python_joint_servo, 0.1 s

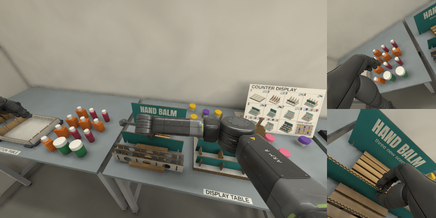R joints 74 8 -90 86 38 -89 94, 512 35 959, 0 0 -100, 97 -25 0, 0, tips 15 38 124, 24 53 125, 5 53 126, -10 40 61, -21 39 55. L joints 68 96 -41 119 90 -79 25, 359 430 1215, 0 0 -100, -100 0 0, 96, tips 15 12 123, 21 -106 124, 4 -106 125, -13 -107 122, -28 -104 102. Torso joints 385. Base. Head -3 39. Camera 78 -2 1490, 78 -5 -62, -6 -100 0
right.servo_j([1.296, 0.139, -1.568, 1.495, 0.658, -1.547, 1.643])
right.gripper.move(0.000)
right.move_thumb(0.015, 0.038, 0.124)
right.move_index(0.024, 0.053, 0.125)
right.move_middle(0.005, 0.053, 0.126)
right.move_ring(-0.010, 0.040, 0.061)
right.move_little(-0.021, 0.039, 0.055)
left.servo_j([1.187, 1.674, -0.708, 2.069, 1.569, -1.378, 0.438])
left.gripper.move(0.096)
left.move_thumb(0.015, 0.012, 0.123)
left.move_index(0.021, -0.106, 0.124)
left.move_middle(0.004, -0.106, 0.125)
left.move_ring(-0.013, -0.107, 0.122)
left.move_little(-0.028, -0.104, 0.102)
torso.move(0.385)
base.move(0.000, 0.000, 0.000)
head.move(-0.061, 0.672)

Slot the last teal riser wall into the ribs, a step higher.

right.servo_j([1.322, 0.140, -1.557, 1.525, 0.656, -1.587, 1.645])
right.move_thumb(0.016, 0.051, 0.119)
right.move_index(0.023, 0.047, 0.123)
right.move_middle(0.005, 0.045, 0.122)
right.move_ring(-0.010, 0.040, 0.059)
right.move_little(-0.021, 0.039, 0.053)
